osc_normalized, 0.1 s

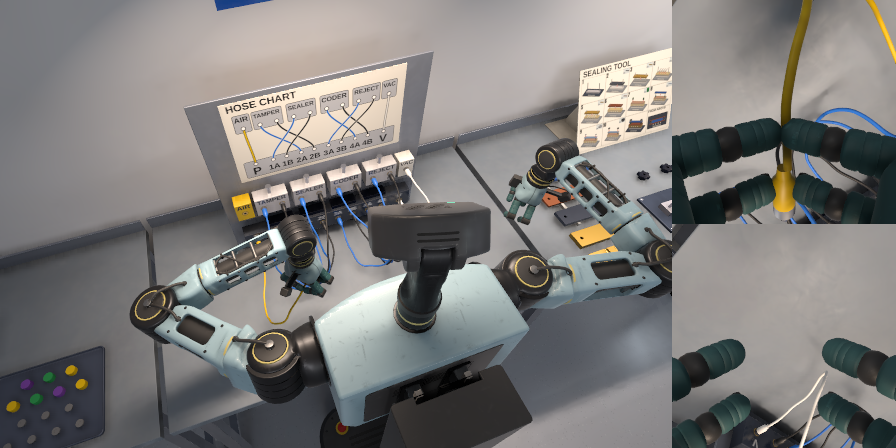R 331 -459 221, 9 12 -99, -76 65 0, 40, tips 19 -28 112, 19 28 113, -19 28 112, -19 -28 112. L 318 128 199, 1 -1 -100, 70 72 0, 0, tips 19 6 108, 19 -9 108, -19 -12 107, -19 12 108. Base. Camera -186 193 1115, 58 -17 -80, -33 -94 -4

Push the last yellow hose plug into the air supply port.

[0.000, 0.000, 0.000, 0.000, 0.000, 0.000, 0.29, 0.000, 0.000, 0.000, 0.000, 0.000, 0.000, 0.000, 0.000, 0.000, 0.000, 0.000, 0.000, 0.127, 0.093, 0.015, 0.002, -0.005, 0.163, 1.00, 0.000, 0.000, 0.000, 0.000, 0.000, 0.000, 0.000, 0.000, 0.000, 0.000, 0.000, 0.000, 0.000, 0.000, 0.000]
